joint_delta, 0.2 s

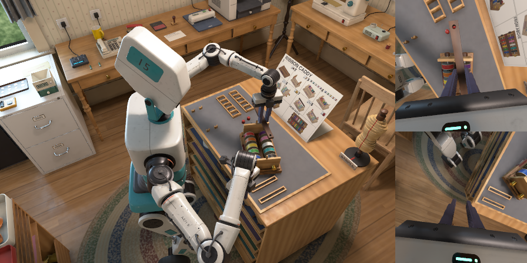R joints 80 64 -57 127 -78 112 117, 340 -271 193, 0 1 -100, 79 61 0, 32. L joints 110 24 -106 75 110 -88 143, 540 145 179, -1 1 -100, 100 9 -1, 23. Torso joints 345. Base. Camera 174 -797 1212, 3 66 -75, 99 -11 -6

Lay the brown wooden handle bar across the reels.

R499501500500500499499500 L508439510505520508519477 B500500500
